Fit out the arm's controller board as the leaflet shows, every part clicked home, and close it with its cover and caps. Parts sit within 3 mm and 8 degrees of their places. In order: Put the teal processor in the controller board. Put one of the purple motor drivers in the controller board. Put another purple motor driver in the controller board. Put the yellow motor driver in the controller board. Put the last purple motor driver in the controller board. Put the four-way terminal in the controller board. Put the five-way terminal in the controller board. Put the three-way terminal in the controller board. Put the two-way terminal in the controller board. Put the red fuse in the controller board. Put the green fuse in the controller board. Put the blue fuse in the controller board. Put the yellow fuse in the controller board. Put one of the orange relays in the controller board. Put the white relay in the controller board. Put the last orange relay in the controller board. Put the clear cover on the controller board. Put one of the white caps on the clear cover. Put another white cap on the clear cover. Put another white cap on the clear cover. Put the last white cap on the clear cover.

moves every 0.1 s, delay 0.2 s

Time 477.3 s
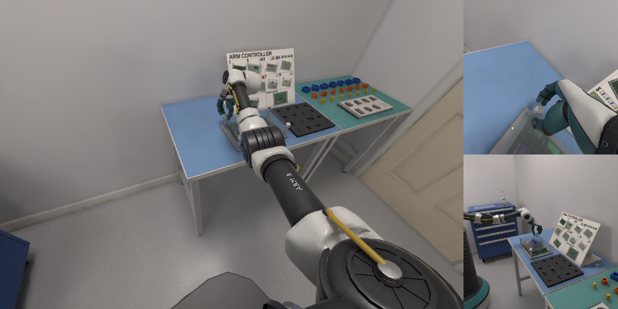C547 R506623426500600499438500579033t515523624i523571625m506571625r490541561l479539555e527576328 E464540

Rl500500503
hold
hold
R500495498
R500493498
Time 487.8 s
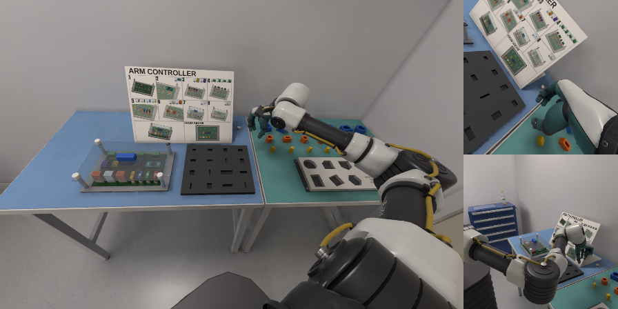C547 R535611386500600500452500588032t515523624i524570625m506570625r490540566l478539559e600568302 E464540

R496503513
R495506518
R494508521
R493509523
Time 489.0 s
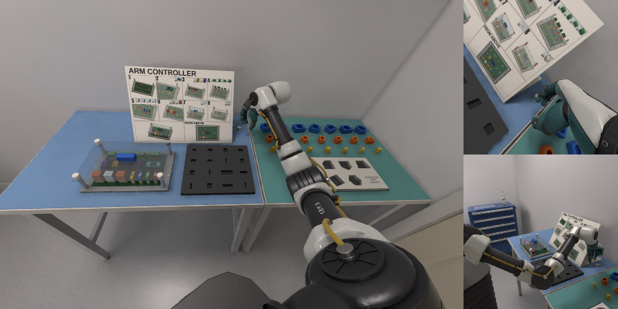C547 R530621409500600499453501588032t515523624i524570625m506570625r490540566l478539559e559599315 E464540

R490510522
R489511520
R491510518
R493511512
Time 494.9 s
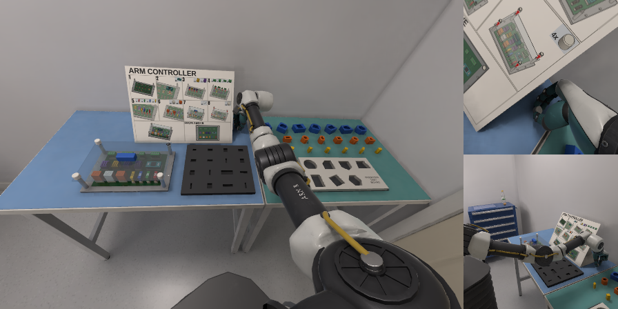C547 R524638426500600500453500588010t515534624i524558625m505560625r490540559l479540554e537588325 E464540

R500493498
R500493497
R500494497r499501499
R501493496
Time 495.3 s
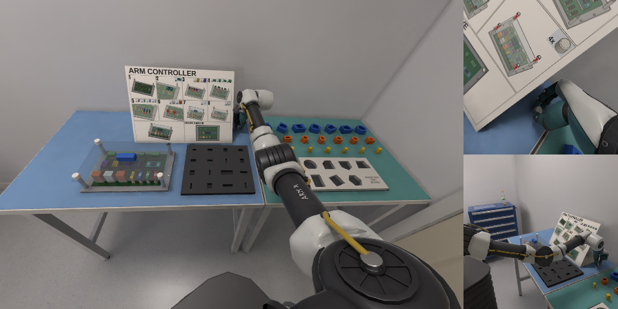C547 R524637426500600500453500588010t515534624i524558625m505560625r490541557l478542552e538588325 E464540

R502490495
R503488493
R504486491
R505485488
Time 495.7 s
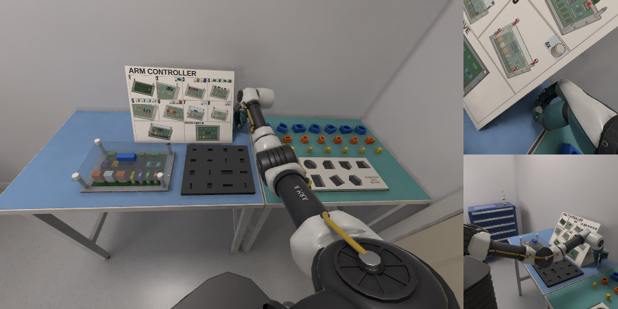C547 R524634425500600500453500588010t515534624i524558625m505560625r490542556l478542551e539589324 E464540

R505485485
R507485481
R508484478
R509484475
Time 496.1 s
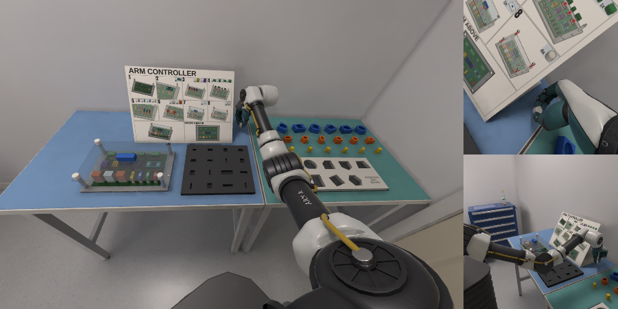C547 R526629421500600500453500588010t515534624i524558625m505560625r490542556l478542551e545594321 E464540

R509484472
R506485470499499500500
R502486468499498500500
R500486468
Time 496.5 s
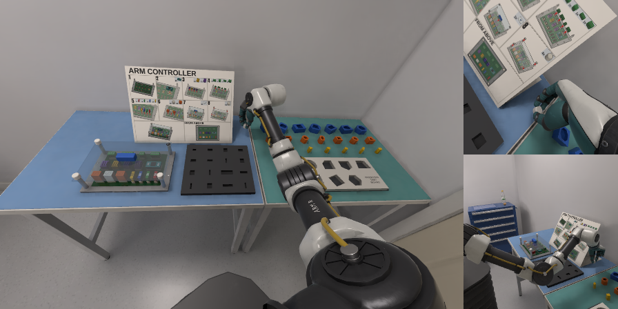C547 R529624412500600500453500588010t515534624i524558625m505560625r490542556l478542551e557599316 E464540

R499487467500498500500
R499487467500498501500
R498487467499497501500
R493489470499497500500
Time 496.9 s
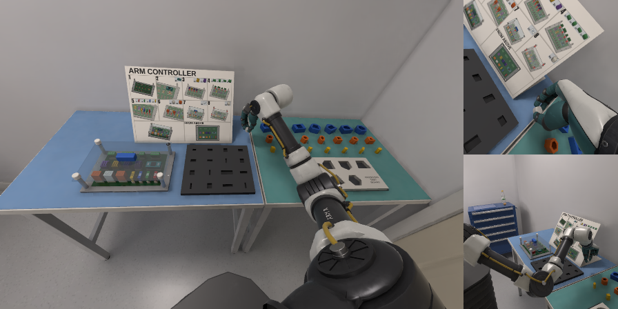C547 R529619399501600500451500587010t515534624i524558625m505560625r490542556l478542551e571600309 E464540

R486492475499496500500
R477495483500495500500
R471497488500494501500
R468498491500493500500
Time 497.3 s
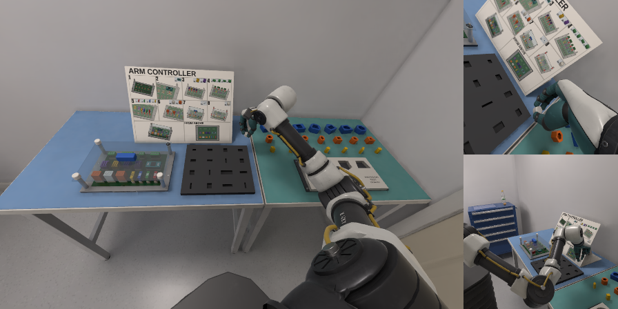C546 R526615387501600500448500585009t515534624i524558625m505560625r490542556l478542551e581597305 E464540

R468498491500493500500
R467497491500493500500
R467497491500493500500
R467498491500493500500t501523491r500501500
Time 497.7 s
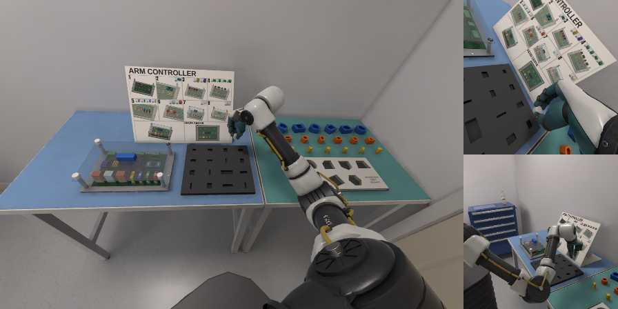C547 R514615383500600500440500580009t515534624i524558625m505560625r490542556l478542551e568605306 E464540

R467499492500494500500
R467498492500494500500
R466497492500494500500
R467498493500495500500
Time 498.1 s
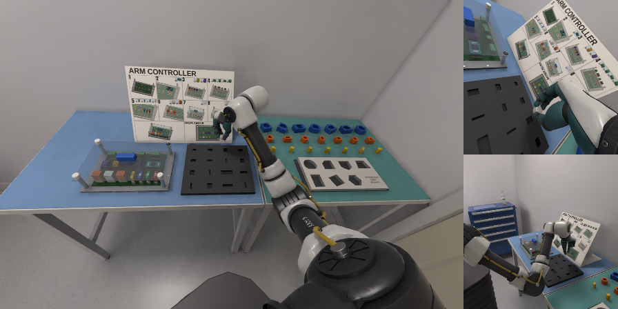C547 R501615381500600500433500574009t514534624i524558625m505560625r490543556l478542551e551611307 E464540

R467499495500497500500
R466499497501497500500
R466499498501497500500
R467499497500497500500
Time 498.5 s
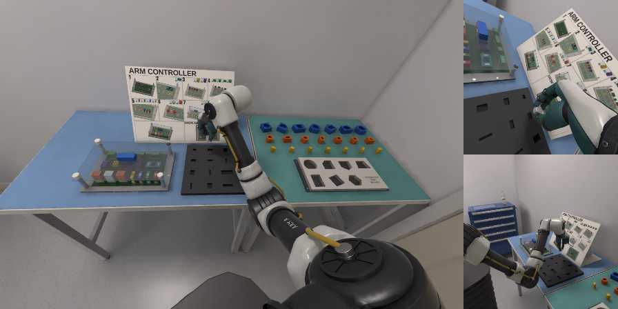C547 R487615379500600500428500569009t514534624i524557625m505560625r490543556l478542551e534613306 E464540

R468499497500497500500
R467499497500496500500
R467499496501496500500
R470498495501497500500
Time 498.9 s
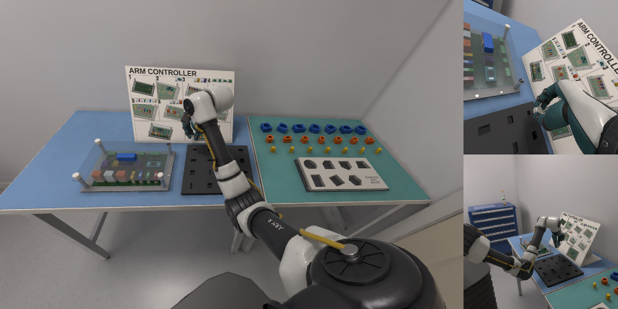C547 R474615378500600500425500566009t514534624i524557625m505560625r490543556l478542551e519612304 E464540

R473498495500498500500
R476500496500498500500
R478501497501498500500
R482502497501498500500
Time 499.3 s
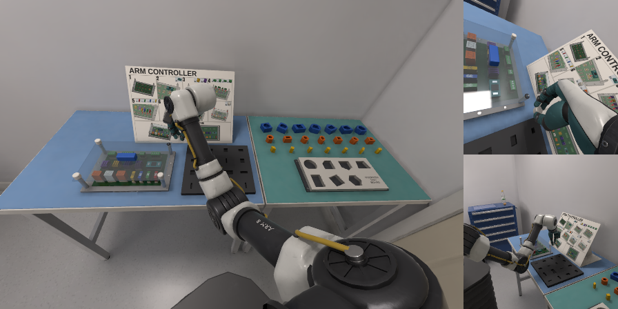C546 R462616377500600500422500562009t514534624i524557625m505560625r490543556l478542551e508609302 E464540

R486502497
R490503498
R493505499
R496503499
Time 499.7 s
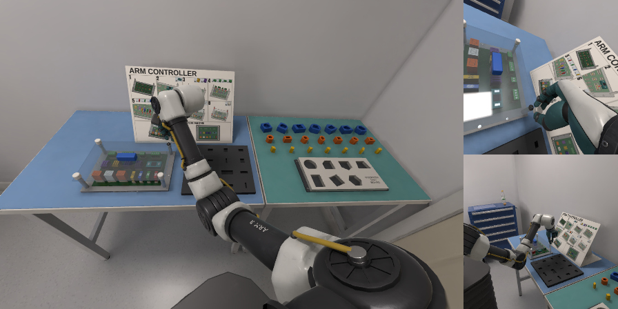C546 R454617377500600500420500560009t514534624i524557625m505560625r490543556l478542551e502607300 E464540

R498501499t503522491m500488493
hold
hold
hold
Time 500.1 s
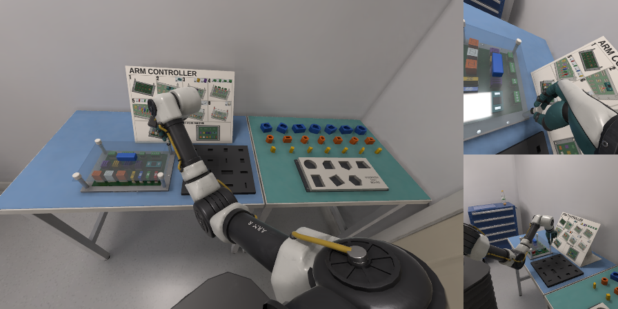C546 R452619377500600500420500560009t514534624i524557625m505560625r490543556l478542551e501607300 E464540

hold
hold
R499499499
hold
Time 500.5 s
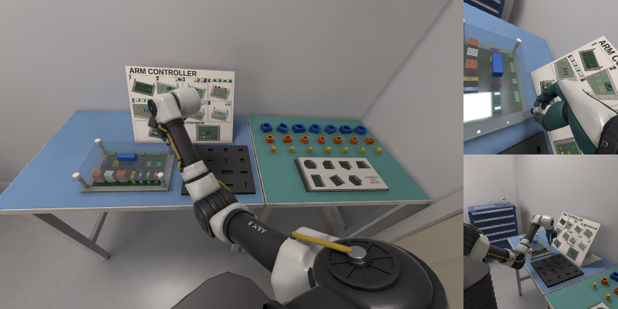C546 R452619377500600500420500560009t514535624i524557625m505560624r490543556l478542551e501607300 E464540

hold
hold
hold
R499498498
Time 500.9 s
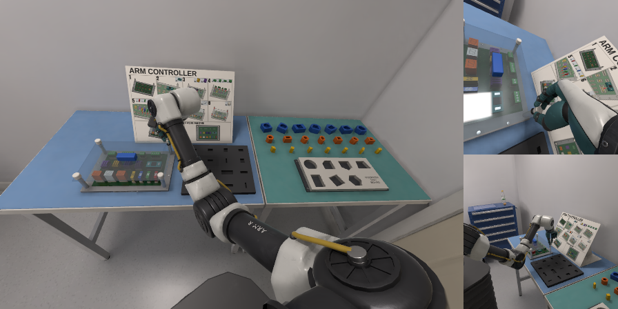C546 R452619377500600500420500560009t515535624i524557625m505560624r490543556l478542551e501607300 E464540

hold
hold
R500498498
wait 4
R500499498
hold
R500499498
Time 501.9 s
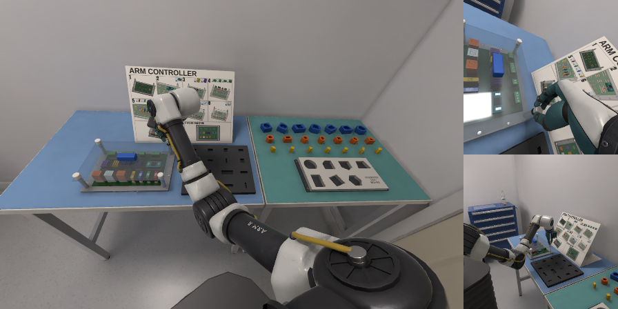C546 R452619376500600500420500560009t515535624i524557625m505560624r490543556l478542551e501607299 E464540

R499499498
R499500498
R500500499
hold
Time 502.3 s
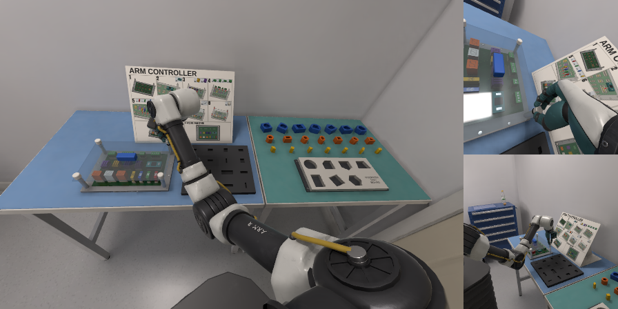C546 R451620376500600500420500560009t515535624i524557625m505560624r490543556l478542551e501607299 E464540

R500500499
R500501499
hold
R500500499
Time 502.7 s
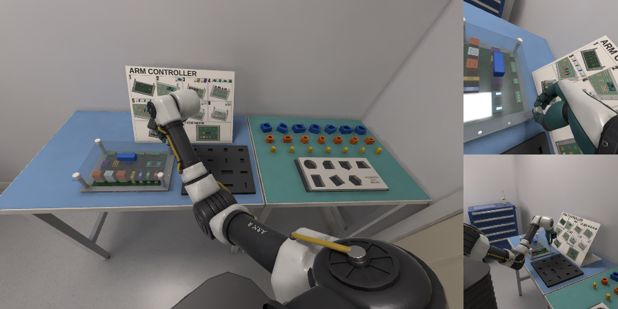C546 R451620376500600500420500560009t515535624i524557625m505560624r490543556l478542551e501608299 E464540

hold
hold
hold
R500499499t502524490i497487494m500487494
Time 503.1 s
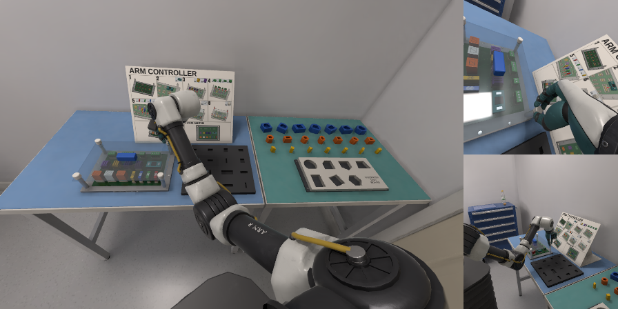C546 R452621376500600500420500560009t515535624i524557625m505560624r490543556l478542551e501608299 E464540

R500501499t502526489i497486494m500486494
R500504499t502527489
R500506498m500486493
R500507498
R500508498
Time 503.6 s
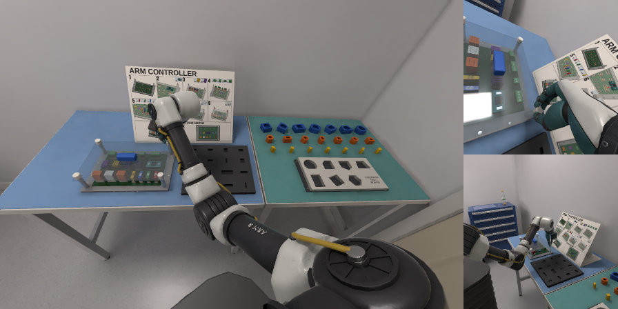C546 R451622376500600501420499560009t514535624i523556625m505560624r490543556l478542551e501608299 E464540

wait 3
R501508499
hold
hold
R501507498
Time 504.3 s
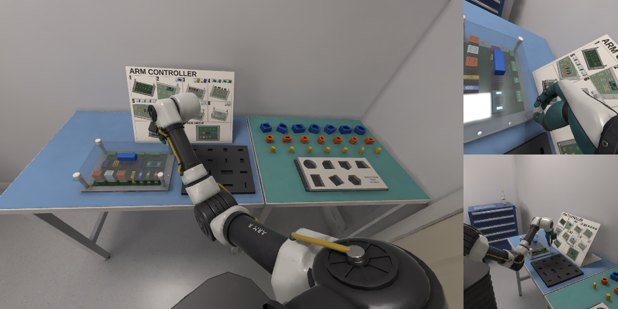C546 R451622377499600501420499560009t514534624i523556625m506559624r490543556l478542551e501609299 E464540

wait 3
R500508498
hold
hold
R501506498
R501504498
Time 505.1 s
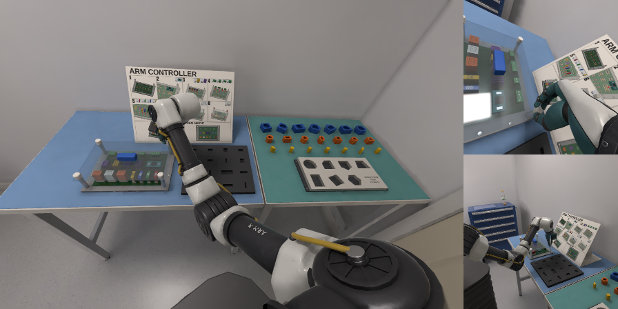C546 R451622377499600501420499560009t514534624i523556625m505560624r490543556l478542551e501609299 E464540

R501502498
R501501498
R501500498
R500499498
Rt503527488
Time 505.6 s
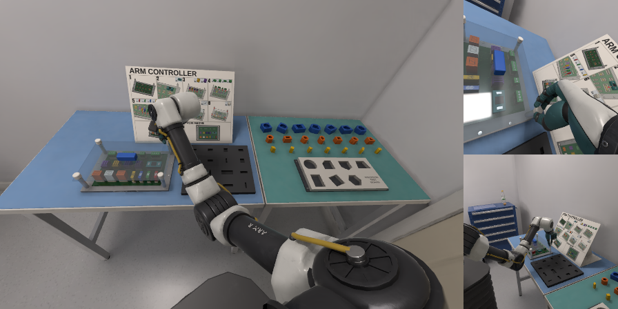C546 R451622376500600501420499560009t514534624i523556625m506560624r490543556l478542551e501608299 E464540

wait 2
Rt501514495i499493497m500492497
Rt500499500i500499500m500499500
Rt500498500i500502500m500502500
Rt500496500i500504500m500504500
Rt500491500i500511500m500510500r500499502l500499501
Rt501490500i500513500m501511500r500498504l500500503
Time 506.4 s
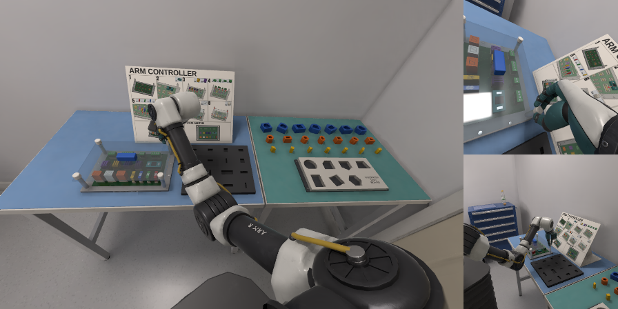C546 R452622376500600501420500560012t514533624i524558625m505561625r490543556l478542551e501608298 E464540

Rt501494500i500509500m501508500r500499503l500499504
R500498499500500500500i500503500m501501500r500499506l501497504
Rl501498504
Rr500499505l501499504
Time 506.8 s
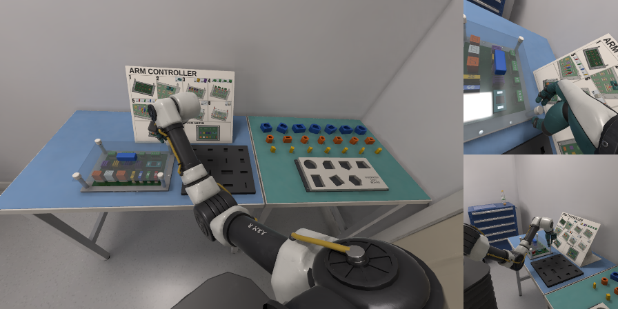C546 R452622376500600500420500560033t515523624i524570625m506572625r490541559l478541554e501608298 E464540

Rr500500502
Rr500500502
Rl500500501
hold
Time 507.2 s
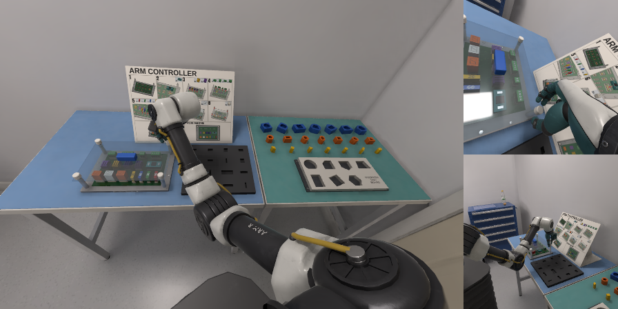C546 R452622376500600500420500560032t515524624i524570625m507571625r490540565l479539559e501608298 E464540

R500495498
R500493498
R500491499
R500492499
R500492499
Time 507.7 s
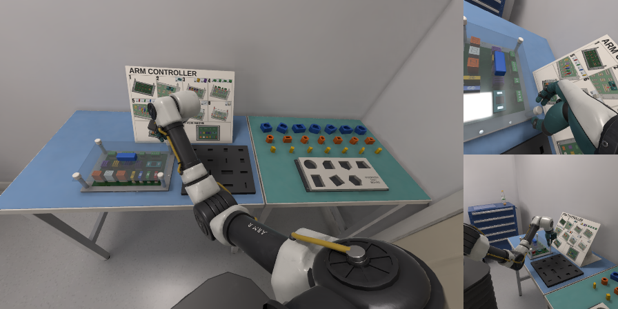C546 R452621376500600500420500560032t515524624i524570625m507571625r490540566l479539560e501608299 E464540

R500491498
R500487499
R500484499
R500487499
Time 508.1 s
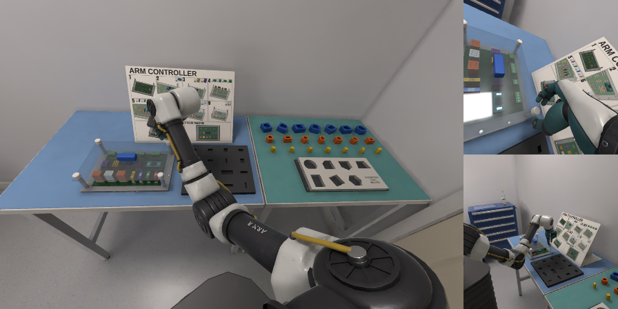C546 R452618376500600500420500560032t515524624i524570625m507571625r490540566l479539560e501607299 E464540

hold
hold
hold
R501496498t500487500i500513500m500513500
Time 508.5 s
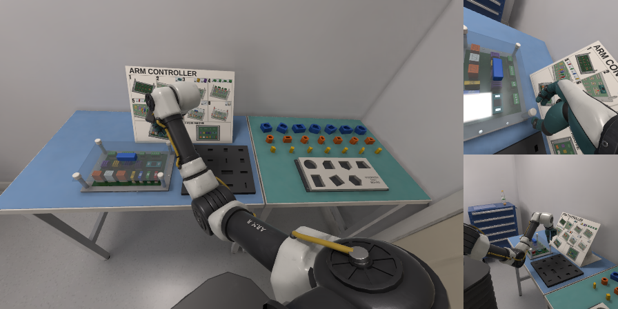C546 R452614376500600500420500560032t515524624i524570625m507571625r490540566l479539560e500605300 E464540

R504494497t500475500i500525500m500525500
R508489496t500473500i500524500m500526500
R512484494i500517500
R518479493
R524478492
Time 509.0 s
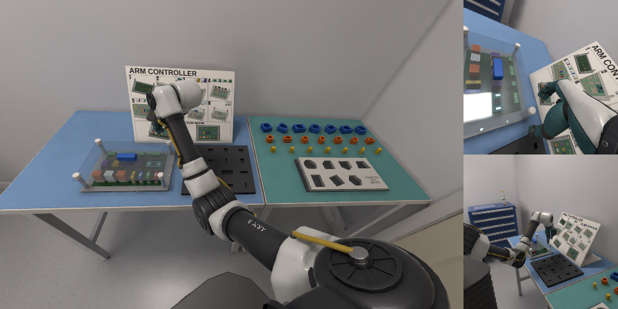C546 R454613375500600500420500560075t515502624i524592626m507593625r490540566l479539560e501606301 E464540

R529482493500502500500
R532486494499503500500
R534488494499503500500
R535488495500503500500
